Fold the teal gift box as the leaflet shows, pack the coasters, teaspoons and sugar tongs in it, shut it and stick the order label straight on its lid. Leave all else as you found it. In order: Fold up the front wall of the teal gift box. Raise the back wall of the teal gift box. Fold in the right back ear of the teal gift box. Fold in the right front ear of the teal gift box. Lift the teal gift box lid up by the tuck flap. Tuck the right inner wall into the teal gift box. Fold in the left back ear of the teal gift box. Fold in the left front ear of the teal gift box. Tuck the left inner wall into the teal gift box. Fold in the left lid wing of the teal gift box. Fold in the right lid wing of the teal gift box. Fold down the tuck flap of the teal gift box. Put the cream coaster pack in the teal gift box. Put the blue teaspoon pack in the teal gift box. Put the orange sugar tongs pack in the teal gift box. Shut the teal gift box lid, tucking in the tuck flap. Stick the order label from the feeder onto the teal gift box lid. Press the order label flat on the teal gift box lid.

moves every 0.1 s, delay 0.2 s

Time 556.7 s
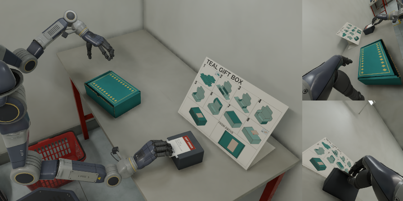C542 R514729431587535536532406513003t515537625i521555626m504556625r488554622l472557609e393710394 L433707560519598492410521537096t515515622i521395624m504391624r487390620l471392600e352689526

R500500499t500504498i500497498m500499499r500498499l500496500
Rt501509496i499494497m500499498
Rt501514494i499494497m501498498
Rr500498499 L499499499
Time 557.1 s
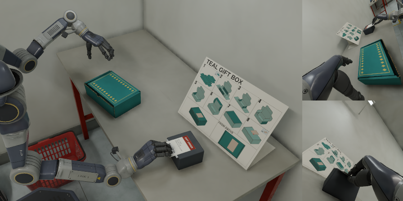C542 R514729431587535536532406513000t515538625i521552626m504553626r487552622l472552609e393710394 L433707560519598492410521537096t515515622i521395624m504391624r487390620l471392600e352689526

Ri500495497
Ri500495497
Ri500495497
Ri500495497
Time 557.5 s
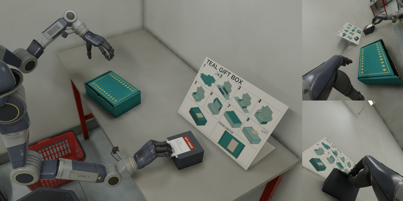C542 R515729431587534536532406513000t516539624i522551626m505553625r487551621l473550609e393710394 L433707560519598492410521537096t515515622i521395624m504391624r487390620l471392600e351689526

Ri500495497
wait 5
R498500499
R497499498
R496497498
R494496497
R493496497
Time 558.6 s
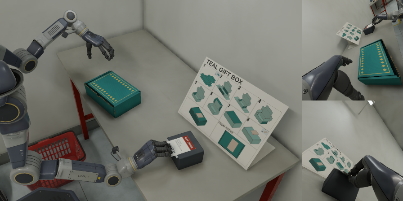C542 R514728431587535536532406513000t516540624i522551626m505553625r487551621l473550609e392710393 L433707561519598492409521537096t515515622i521395624m504391624r487390620l471392600e351689526

R499499499
hold
Rt502512496i499497498r501497499
hold
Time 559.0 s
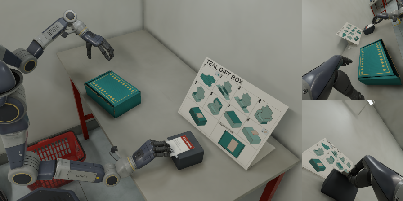C542 R514727431587535536532406513000t515540624i521550625m505553625r487551621l473550609e392710393 L432706560520598492410521537096t515515622i521395624m504391624r487390620l471392600e351689526

hold
hold
hold
R499498499
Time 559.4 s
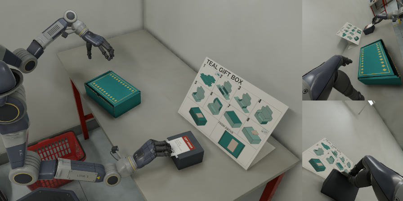C542 R514727431587535536532406513000t515539624i521550625m505552625r488551621l473550609e392710393 L433707560519598492410521537096t515515622i521395624m504391624r487390620l471392600e351689526

R498496499
R496495500
R495493499
R496493499
